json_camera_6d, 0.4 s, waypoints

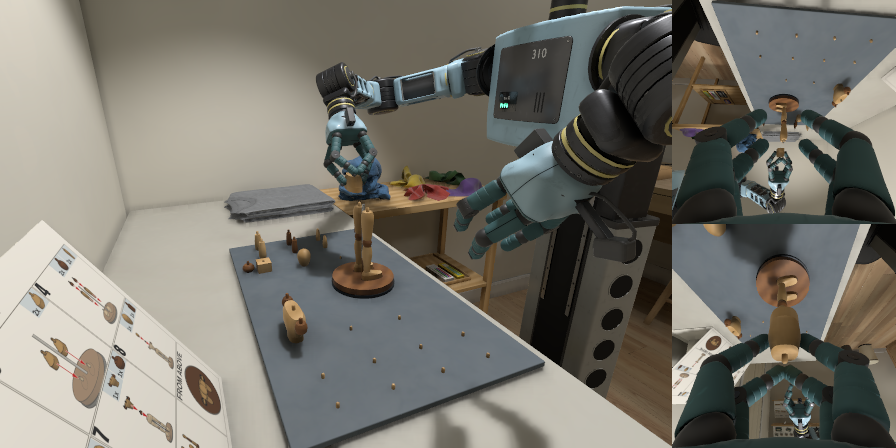R 38 -99 745, 18 95 -26, 96 -11 25, 25, tips 19 -20 130, 19 21 131, -19 6 126, -19 -5 126. L 180 10 436, -27 50 82, -91 16 -39, 34, tips 19 25 131, 19 -26 132, -19 -25 131, -19 25 131. Base. Camera 1165, -2 -94 -34
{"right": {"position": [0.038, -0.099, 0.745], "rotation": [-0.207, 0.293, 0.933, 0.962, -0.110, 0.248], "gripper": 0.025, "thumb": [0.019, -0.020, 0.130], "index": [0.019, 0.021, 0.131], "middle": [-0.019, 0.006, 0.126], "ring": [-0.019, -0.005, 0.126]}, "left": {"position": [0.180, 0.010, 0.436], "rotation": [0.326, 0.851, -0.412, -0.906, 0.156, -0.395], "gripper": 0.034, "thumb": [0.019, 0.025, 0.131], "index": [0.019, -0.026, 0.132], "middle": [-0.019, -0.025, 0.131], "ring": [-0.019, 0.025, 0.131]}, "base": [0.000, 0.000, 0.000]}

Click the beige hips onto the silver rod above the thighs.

{"right": {"position": [0.054, -0.075, 0.683], "rotation": [-0.268, 0.303, 0.914, 0.939, -0.129, 0.318], "gripper": 0.010, "thumb": [0.019, -0.002, 0.123], "index": [0.019, -0.009, 0.117], "middle": [-0.019, -0.006, 0.120], "ring": [-0.019, 0.007, 0.120]}, "left": {"position": [0.181, 0.011, 0.435], "rotation": [0.328, 0.849, -0.413, -0.905, 0.157, -0.395], "gripper": 0.034, "thumb": [0.019, 0.025, 0.131], "index": [0.019, -0.026, 0.132], "middle": [-0.019, -0.025, 0.131], "ring": [-0.019, 0.024, 0.131]}, "base": [0.000, 0.000, -0.001]}
